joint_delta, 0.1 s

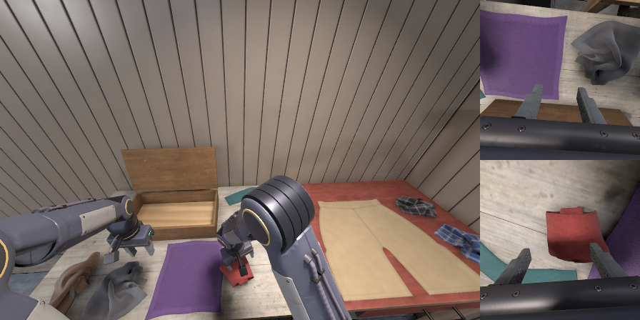R joints -52 52 -24 113 -15 33 27, 370 -34 91, 6 -17 -98, -35 92 -18, 87. L joints -39 14 -56 115 -9 51 -11, 367 310 221, 0 0 -100, 1 100 0, 50. Torso joints 563. Base. Camera 61 -5 795, 83 -6 -56, -8 -100 0

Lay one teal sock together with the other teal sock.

R582460541517516471436503 L500500500500499500500500 B500500500
